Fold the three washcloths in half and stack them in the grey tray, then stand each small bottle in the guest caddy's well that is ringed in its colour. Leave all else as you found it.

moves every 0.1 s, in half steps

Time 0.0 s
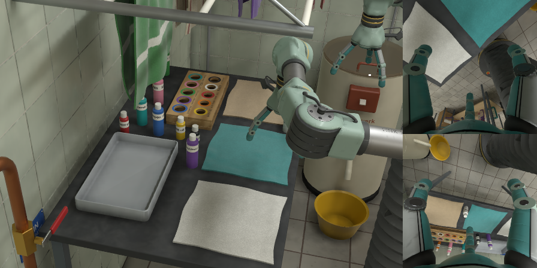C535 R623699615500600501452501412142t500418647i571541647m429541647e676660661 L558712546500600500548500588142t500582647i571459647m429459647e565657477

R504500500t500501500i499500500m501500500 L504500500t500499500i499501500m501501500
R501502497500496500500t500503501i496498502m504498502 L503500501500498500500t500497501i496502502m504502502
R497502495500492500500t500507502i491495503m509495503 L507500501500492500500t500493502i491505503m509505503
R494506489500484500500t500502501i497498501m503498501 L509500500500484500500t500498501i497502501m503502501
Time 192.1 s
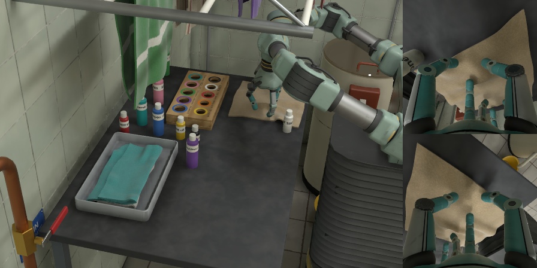C535 R569751679500600500597500477050t500467647i528517646m471517646e621704725 L560751642500600500403500524050t500533647i528483647m471483647e574686573

L501508497500500500500
hold
R501498497
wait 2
R501500497 L502500499
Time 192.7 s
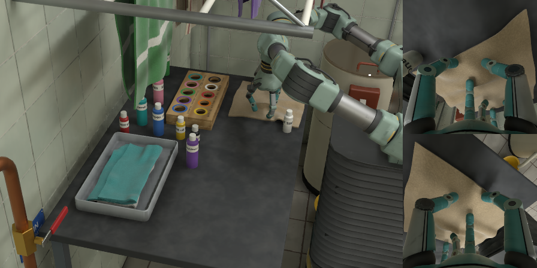C535 R569752679500600500597500477050t500467647i528517646m471517646e621704725 L559752642500600500403500524050t500533647i528483647m471483647e574687573

R502502499 L502502499
R502506499 L502504499500498500500
R502506499 L502506499
R502508499 L501508497
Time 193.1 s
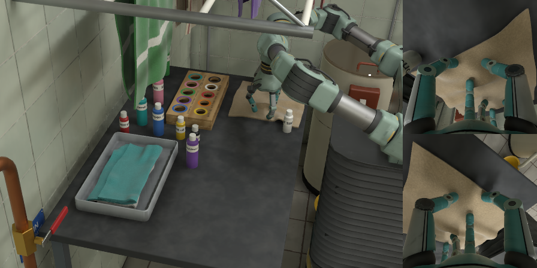C535 R569753680500600500597500477050t500467647i528517646m471517646e621705725 L559753642500600500403500523050t500533647i528483647m471483647e574687574

R501508497 L501508497
R501508497 L503508496
R501510497 L501508497
Rt500503499i496498499m504498499 L501508497t500496499i496502499m504503499
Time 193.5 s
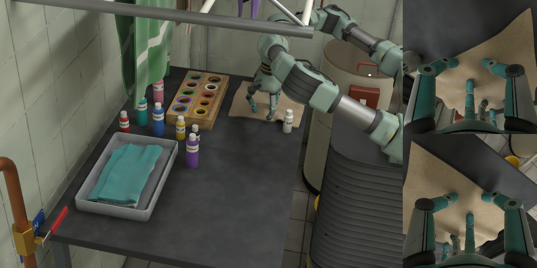C535 R569754679500600500597500477050t500467646i529517646m472517646e621706725 L560754642500600500403500523050t500533647i529484646m471484647e573688573

R502508499t500511497i487492496m513492496 Lt500489497i488507496m512507496
R502506499499500498500t500519493i477487490m522487490 L501506497t500483494i480511492m520511492
Rt500520492i475486488m525485488 Lt500483494i480512491m522512491
Rt500517493i480489490m520488490 Lt500485495i483509493m518510492
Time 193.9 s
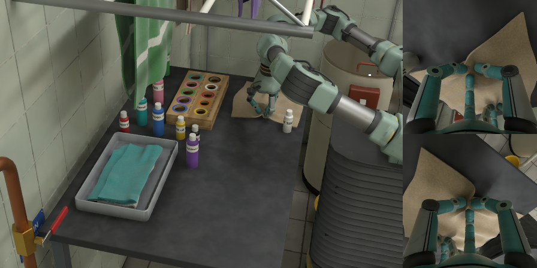C535 R569755680500600500597499477008t500485640i509505638m490504638e621706725 L559755642500600500403500523010t500517641i510495639m490494639e573688574

R504500498t500507499i494496499m506497499 L504500498t500494499i494503499m506504499
R504500498t500501502i499500503m501501503 L504502498t500499502i500499503m500499503
R502504499t500500502i502502503m499502503 L503504496t500501502i502498503m498498503
R502508499t500500502i502502503m499502503 L503508496t500502502i503497503m497498503
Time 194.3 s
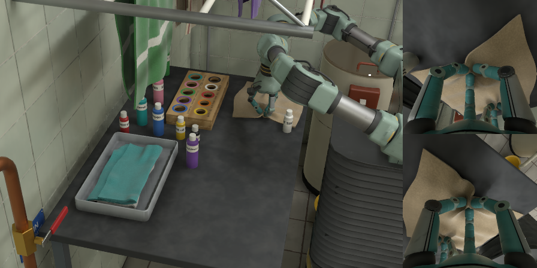C535 R569755680500600500597500477009t500484643i510505641m490505641e621706725 L559755642499600500403499523009t500515643i510495641m490494642e573688573

Ri503502503m498502503 L504510498t500502502i504497503m497498503
R504506498t500499502i504502503m497502503 L504508498t500503503i504497503m496497503
Rt500498502i504502503m496503503 Li505497503m495497503
Rt500497502i505503502 Lt500504503i505497503
Rt500493503i507504503m493505503 L503506496t500507502i508495503m492495503
R502506499t500490503i511506503m490506503 Lt500510503i510494504m490494504
